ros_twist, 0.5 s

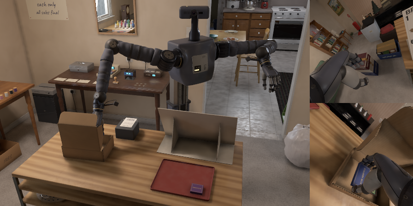R 121 -714 99, 0 0 -100, 74 -68 0, 74, tips 16 3 125, 21 92 126, 4 93 125, -12 94 121, -27 89 109. L 499 195 306, 14 -4 -99, -94 31 -14, 41, tips 15 -19 124, 21 -75 125, 4 -75 125, -12 -76 122, -28 -77 109. Base. Camera 1455 -1109 945, -78 45 -43, 51 86 -3

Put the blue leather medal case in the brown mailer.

right_twist: {linear: {x: 0.030, y: -0.022, z: -0.120}, angular: {x: -0.01, y: 0.00, z: 0.01}}
right_gripper: {position: 0.060}
right_thumb: {thumb_x: 0.000, thumb_y: 0.000, thumb_z: 0.000}
right_index: {index_x: 0.000, index_y: 0.000, index_z: 0.000}
right_middle: {middle_x: 0.000, middle_y: 0.000, middle_z: 0.000}
right_ring: {ring_x: 0.000, ring_y: 0.000, ring_z: 0.000}
right_little: {little_x: 0.000, little_y: 0.000, little_z: 0.000}
left_twist: {linear: {x: 0.000, y: 0.000, z: 0.000}, angular: {x: 0.00, y: 0.00, z: 0.00}}
left_gripper: {position: 0.041}
left_thumb: {thumb_x: 0.000, thumb_y: 0.000, thumb_z: 0.000}
left_index: {index_x: 0.000, index_y: 0.000, index_z: 0.000}
left_middle: {middle_x: 0.000, middle_y: 0.000, middle_z: 0.000}
left_ring: {ring_x: 0.000, ring_y: 0.000, ring_z: 0.000}
left_little: {little_x: 0.000, little_y: 0.000, little_z: 0.000}
cmd_vel: {linear: {x: 0.000, y: 0.000}, angular: {z: 0.000}}
